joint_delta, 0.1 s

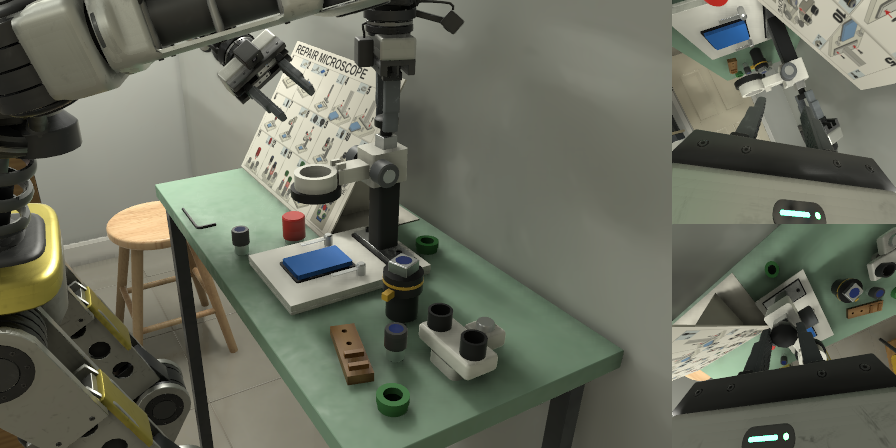R joints 107 25 -103 85 106 -86 74, 485 -93 228, 0 0 -100, -27 -96 0, 35. L joints 84 64 -98 131 -105 16 -34, 394 47 231, 35 -84 -41, 82 7 57, 50. Torso joints 405. Base. Camera 78 -847 484, 36 82 -44, 92 -40 -1

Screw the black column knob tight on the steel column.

R501498500500502500516490 L500501500500501499499500 B500500500
